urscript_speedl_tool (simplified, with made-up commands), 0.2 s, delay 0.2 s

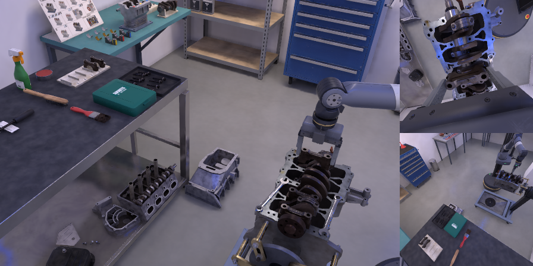R 370 771 933, 0 100 0, 89 0 -45, 95. Base. Camera 1864, 1 60 80, 100 -2 0

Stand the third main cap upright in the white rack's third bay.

speedl(in_tool([-0.006, 0.000, 0.001, 0.00, 0.00, 0.00]), a=5)
rq_move(59)
set_base([-0.006, -0.020, 0.01])
